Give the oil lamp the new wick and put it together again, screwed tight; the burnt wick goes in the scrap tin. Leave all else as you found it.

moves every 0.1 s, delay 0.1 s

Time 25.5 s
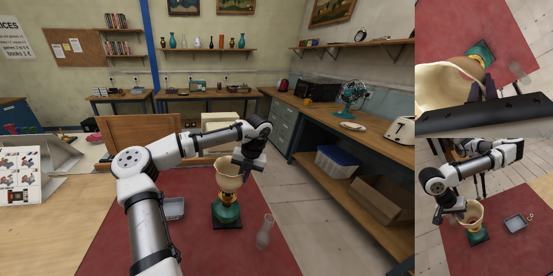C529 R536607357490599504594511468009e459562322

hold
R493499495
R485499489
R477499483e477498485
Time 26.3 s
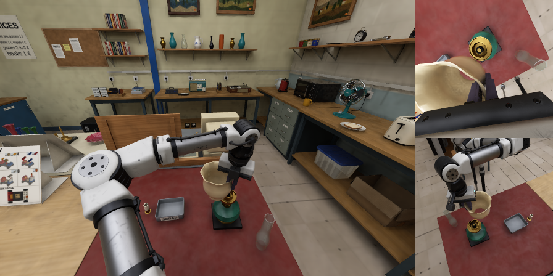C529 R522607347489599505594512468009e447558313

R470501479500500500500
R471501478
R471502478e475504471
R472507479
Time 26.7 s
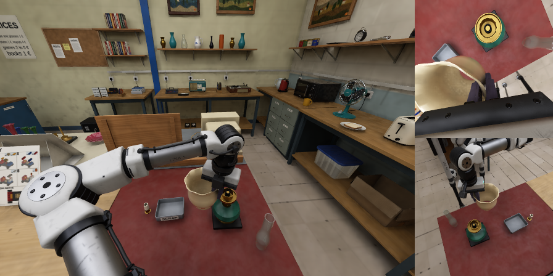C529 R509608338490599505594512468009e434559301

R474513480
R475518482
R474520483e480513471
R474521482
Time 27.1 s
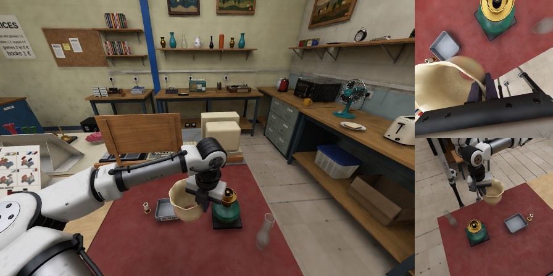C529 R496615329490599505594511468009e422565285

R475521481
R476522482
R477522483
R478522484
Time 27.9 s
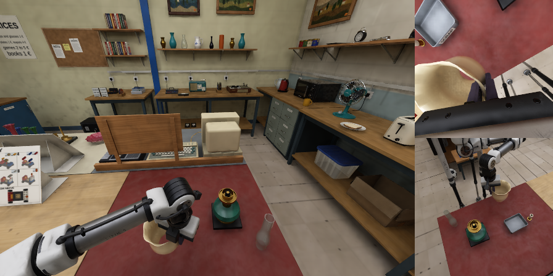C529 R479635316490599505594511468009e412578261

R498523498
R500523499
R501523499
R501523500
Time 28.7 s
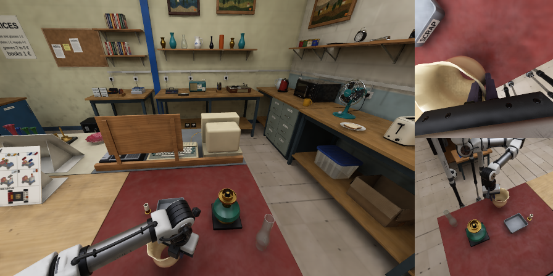C529 R478655316489599505594512468009e412590259

R499503500
R499502500
R499503500
R499503500
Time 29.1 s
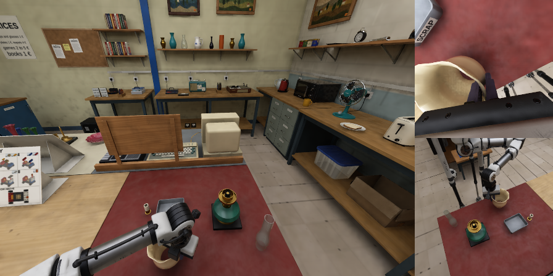C529 R478656315489599505594512468009e412591259

R499502500
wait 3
R500499500500500500521
hold
R499499501
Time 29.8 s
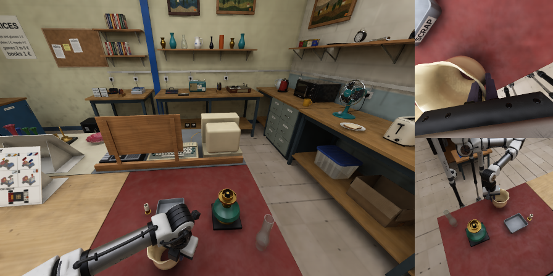C529 R478657315490599505594511468009e412591258

hold
R500499500
R500498499
R501493499
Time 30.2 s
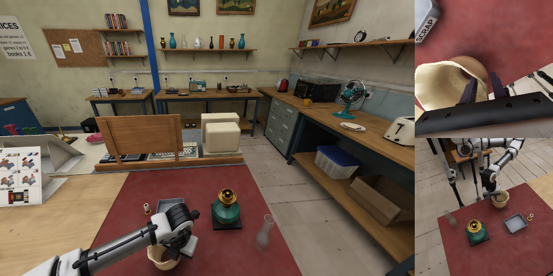C529 R478657316490599505594511468030e412591258

R502486498
R503477499
R503473500
R503482500
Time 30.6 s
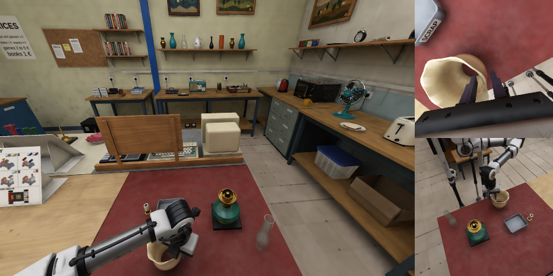C529 R479649315489599505594512468030e412587259

R501494500
hold
hold
hold
R500495501
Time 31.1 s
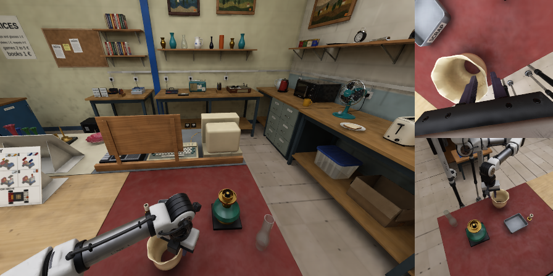C529 R479646315489599505594512468030e412586259

R500490502
R500484504
R501481505500501500504
R502481505500504500500
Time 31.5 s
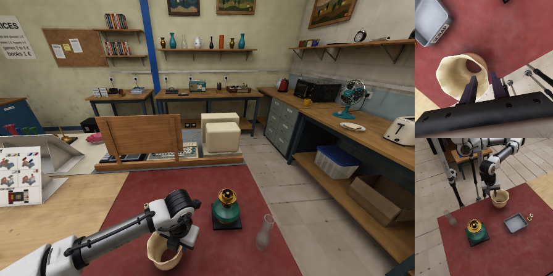C529 R479641316489599505594512468030e412583261

R503484506499507499506
R505487507498512499500e502492509
R508490508498516499507
R510491509498518498500
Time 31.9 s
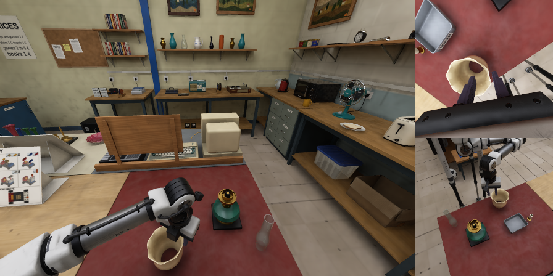C529 R481635319491599505589510455040e413581265

R510492509498519498504
R510492508498519498500
R510491508498519498505
R510491508498518498500
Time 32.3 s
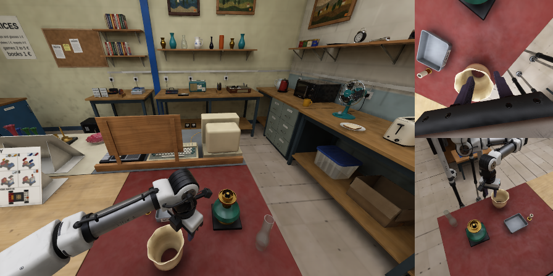C529 R485632322495600504575506434044e414581269

R510491508498518499504
R511491507498519499500e505496515
R510491508498519498504
R510492508498518498500
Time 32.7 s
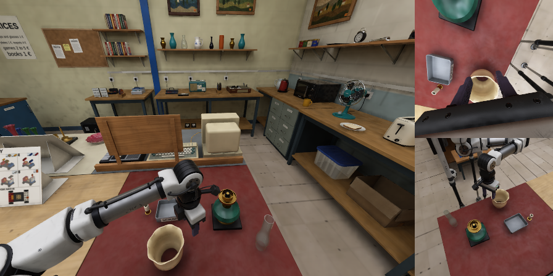C529 R490626326498600501551502414057e416580277

R510494508499518499503
R509497508499519499500
R509498508500519500503
R508498508500518500500e506492511
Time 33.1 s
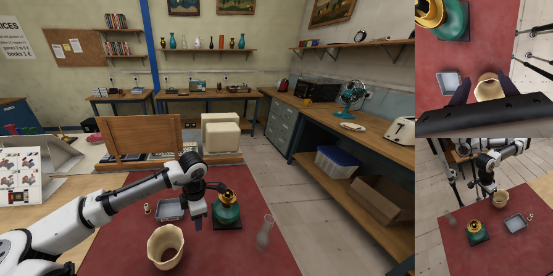C529 R493624329500600499528499404060e418581282

R508498509500518500503e505480508
R508497509500519500500e506484509
R508497509500519500503
R508498509500519500500
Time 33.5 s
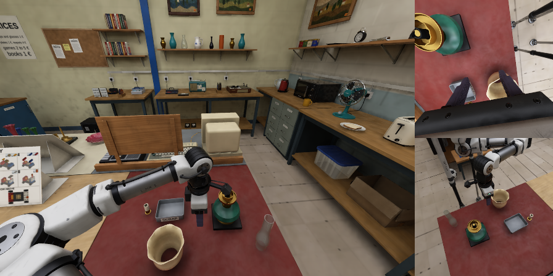C529 R497623333499600499496499400069e422575288

R508498509500518499503
R508498508500518499500e506500510
R508497509501519500503
R508498509501519500500
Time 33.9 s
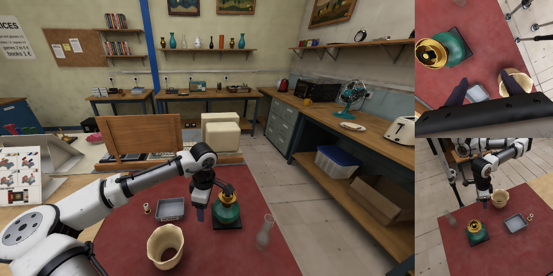C529 R501622337500600499472499404072e424576291

R508499508500519500503
R508499508500518500500
R509499508500518500503
R509498508500519500500e508499511
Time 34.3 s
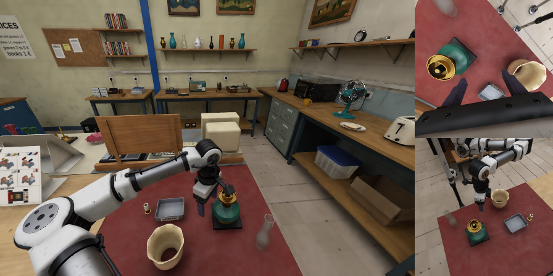C529 R504621341500600500443499418081e428578298

R509497508500519500503
R508497508500519500500e506494508
R508498508500518500503e505484505
R508498509500518500500
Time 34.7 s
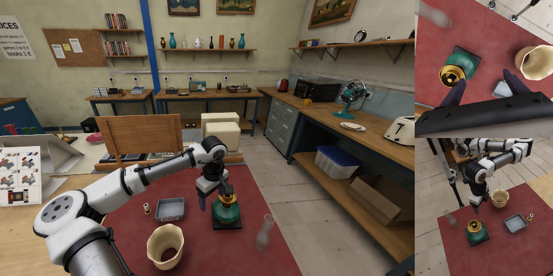C529 R508620344500600499422499437087e431574301

R508497509500519500500e507495508
R508498509500519499500
R508500509500519499504
R508501509501518500500
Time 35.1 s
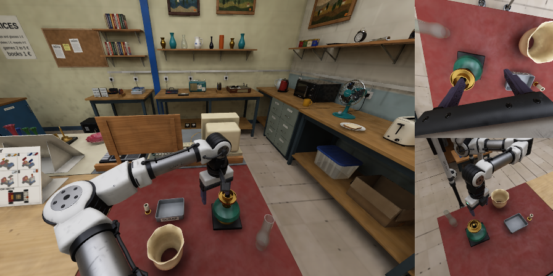C529 R512620348500600499408500462091e434574305

R509502509501518500500
R508502509500519500500e508502509
R508502509500519500503
R508502509500518500500
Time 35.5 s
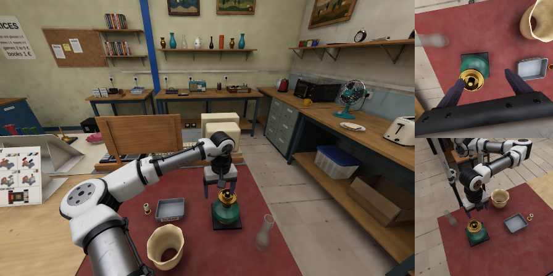C529 R515621352500600500401500486091e437576309

R509502509500519500500
R509501509500519500500
R509501509500518500503e509500508
R509501508500518500500
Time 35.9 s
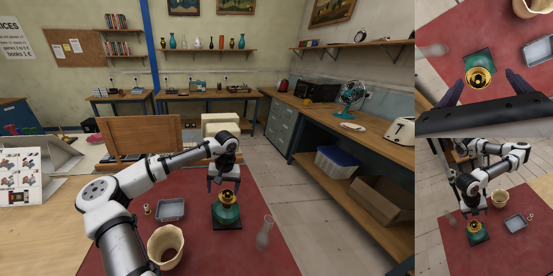C529 R519622356500600499402500518097e442577313

R509501508500519500500
R509502509500519500500
R508502509501518499500
R506502507501515499500e505500504
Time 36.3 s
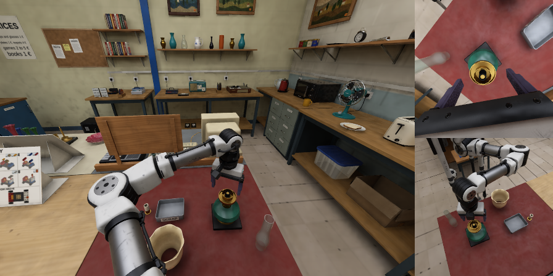C529 R523622359499600499409500541097e445578316

R505501504500510500505
R503500502500505500500
R501500501500502500500
hold
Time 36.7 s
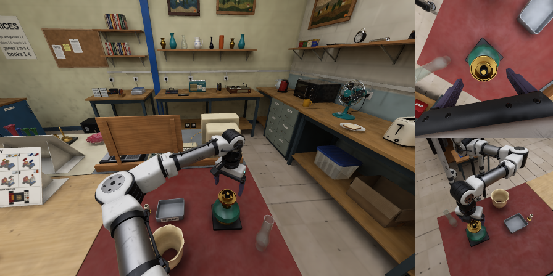C529 R525623362500600500417500556097e447579318

R499500500500500500505
R500500500500500500497
hold
R500500500
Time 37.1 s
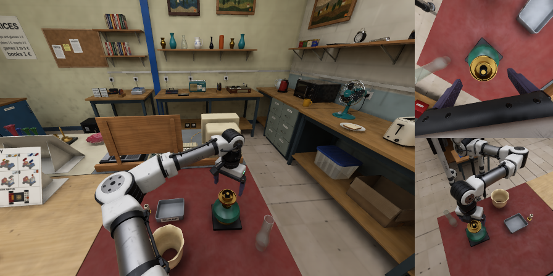C529 R525623362500600500417500556099e447579318

hold
hold
R500505500
R500511500
R501517501500499500503
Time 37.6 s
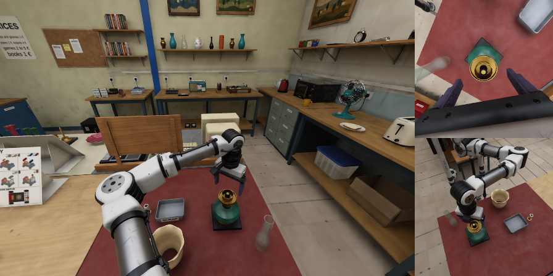C529 R525624362500600500417500556099e447579318

R501520501
R500521501
R500521500501500500497
R500521500
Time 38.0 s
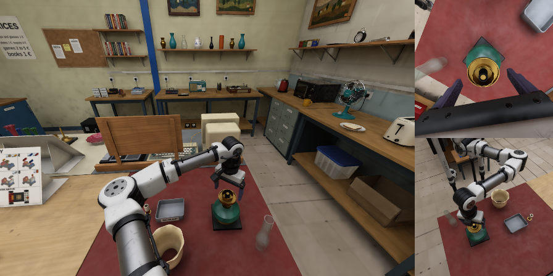C529 R525632362500600500417500556102e447584318

R500521500
R501517499
R501512498500500500496
R500506499
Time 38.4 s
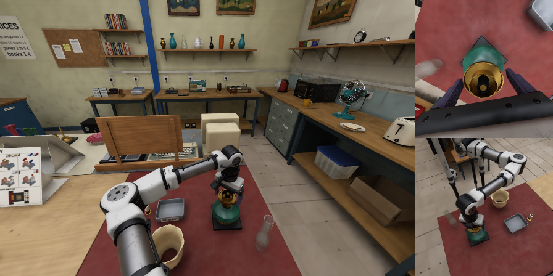C529 R525641362500600500417500556095e446590317

hold
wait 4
R500500499500500500489
R499500499500500500460
R499500500500500500460
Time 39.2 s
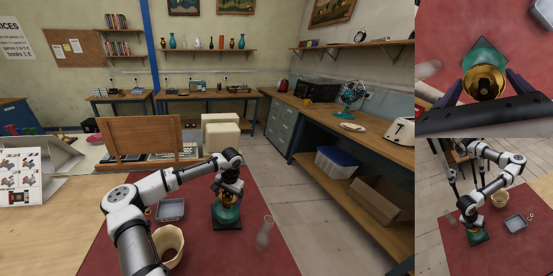C529 R525642361500600500417500556095e446590317

R500500500500501500460
R500500500500500500460
R500500500500500500460
R500500500500500500490
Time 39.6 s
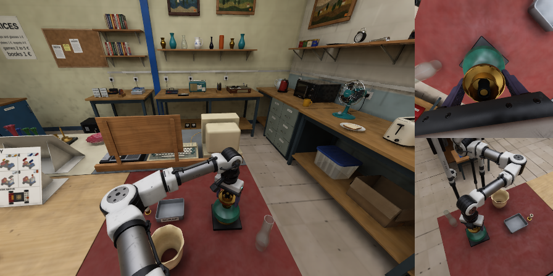C529 R525642361500600500417500556078e446590317

R500500500500500500490
R500500500500500500490
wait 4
R500500500500498500500
R500500500500495500500
R500500500500492500500
R500500500500489500500
R500500500500487500500
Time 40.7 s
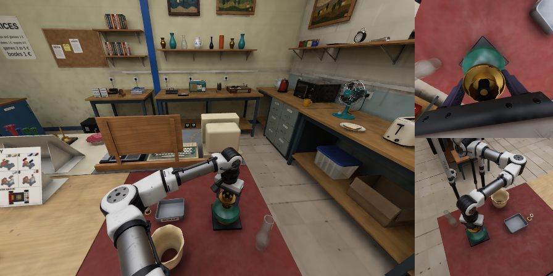C529 R525642361500600500413500549078e446590317

R500500500500486500500
R500500500500485500500
R500500500500484500500
R500500500500484500500e500498500
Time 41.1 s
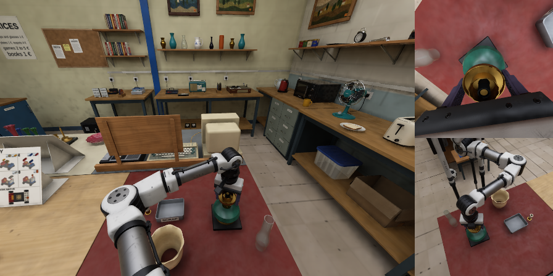C529 R525642361500600500406500533078e446591317

R499500499500484500500
R499500499500485500500
R499500500500488500500
R499500500500493500500
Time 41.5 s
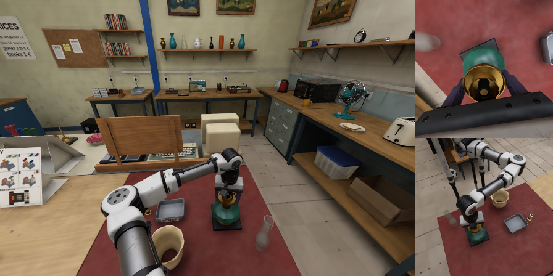C529 R525643361500600501401500510078e446591317

hold
hold
R499501500500496500500
R499501500500492500500
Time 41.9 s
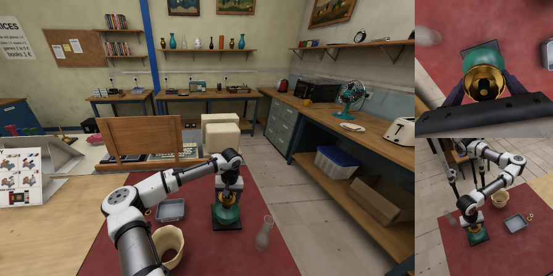C529 R525642361500600500400500504078e446592317

R499500500500487500500
R499500500500483500500e498499499
R499500500500481500500
R499500500500481500500
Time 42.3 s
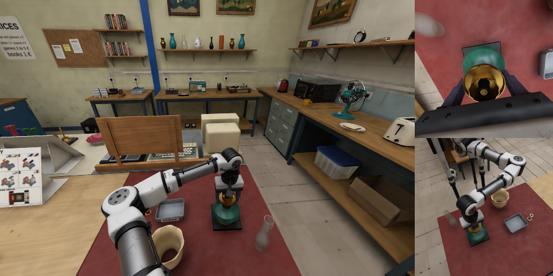C529 R525642361500600500401500485078e446592317

R499500500500481500500
R499500500500481500500
R499500500500481500500e498499499
R499500499500480500500
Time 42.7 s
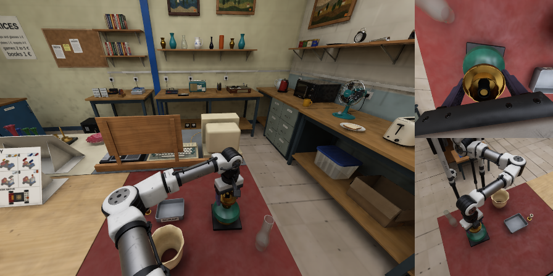C529 R525642361500600500409500458078e447592317

R499500499500480500500
R499500500500481500500
R499500500500481500500
R499500500500481500500
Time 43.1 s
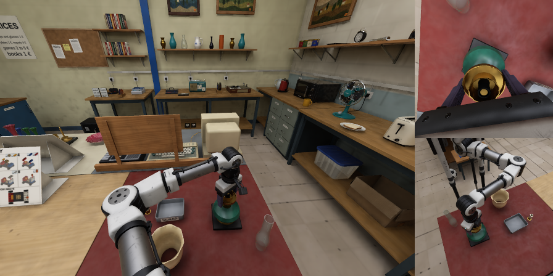C529 R525641361499600500428500431078e447592317

R499500500500481500500e499499499
R499500500500481500500
R499500500500481500500
R498499500500481500500
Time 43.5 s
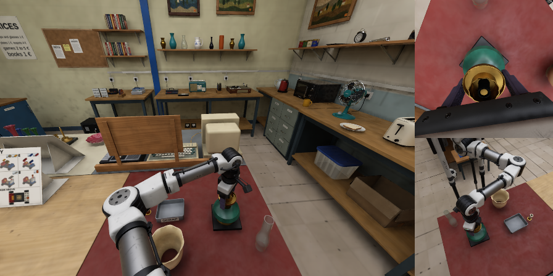C529 R525642361499600500451500413078e447593317

R498499500500480500500
R498499500500480500500e498499499
R499499500500481500500
R499499500500481500500
